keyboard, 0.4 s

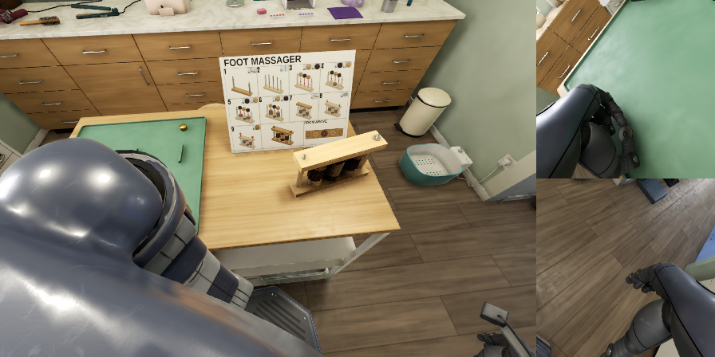R 410 558 -49, -19 98 -8, 91 21 35, 96, tips 15 -12 123, 21 106 124, 4 106 125, -13 107 122, -28 104 102. L -429 583 212, 0 100 0, 95 0 -30, 7, tips 18 -30 107, 18 -61 108, 6 -43 70, -10 -41 63, -22 -40 57. Base. Head 33 56. Camera 1446, 0 82 57, 100 0 0

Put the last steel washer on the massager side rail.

L> r11 w2 x4
